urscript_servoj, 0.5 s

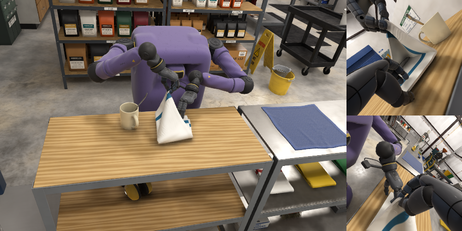R joints 96 31 -57 92 102 -87 -17, 493 -98 1159, 1 0 -100, 16 99 0, 0, tips 18 37 103, 26 47 106, 7 47 106. L joints 79 22 -77 120 22 -76 66, 499 -29 1025, 38 -19 -91, -79 44 -42, 30, tips 17 -17 105, 26 -63 107, 7 -63 107. Torso joints 318. Camera 1459 -345 1743, -78 22 -59, 22 97 8
servoj([1.6738, 0.5397, -0.9877, 1.6070, 1.7777, -1.5262, -0.2959]) # right
rq_move(255) # right
set_thumb([0.018, 0.037, 0.103]) # right
set_index([0.026, 0.047, 0.106]) # right
set_middle([0.007, 0.047, 0.106]) # right
servoj([1.3858, 0.3876, -1.3475, 2.0930, 0.3859, -1.3303, 1.1529]) # left
rq_move(161) # left
set_thumb([0.017, -0.017, 0.105]) # left
set_index([0.026, -0.063, 0.107]) # left
set_middle([0.007, -0.063, 0.107]) # left
set_torso([0.318])

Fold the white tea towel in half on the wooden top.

servoj([1.6762, 0.5394, -0.9870, 1.6064, 1.7786, -1.5279, -0.2949]) # right
set_thumb([0.022, 0.066, 0.086]) # right
set_index([0.026, 0.025, 0.091]) # right
set_middle([0.007, 0.035, 0.099]) # right
servoj([1.4071, 0.3826, -1.3349, 2.0547, 0.4180, -1.3087, 1.1313]) # left
rq_move(255) # left
set_thumb([0.019, -0.045, 0.096]) # left
set_index([0.026, -0.044, 0.099]) # left
set_middle([0.007, -0.052, 0.103]) # left
set_torso([0.317])
